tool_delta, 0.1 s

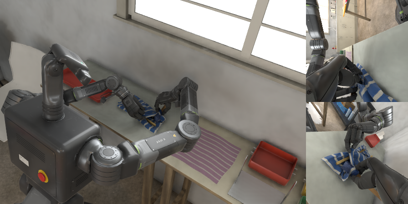R 114 939 1051, 3 99 10, -96 0 30, 3, tips 22 44 122, 29 65 128, 6 59 127, -10 43 56, -22 42 51. L 9 939 1007, 64 75 18, -28 0 96, 0, tips 14 -40 125, 24 -49 125, 7 -51 128, -10 -43 56, -22 -41 51. Base. Camera 1757, 4 64 77, 100 -7 0

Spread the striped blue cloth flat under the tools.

R499497499500499505497t499532480i490470488m498477487r500500500l500500500 L499503500502500502500t507457474i492520489m496524483r500500500l501501501 B500500500
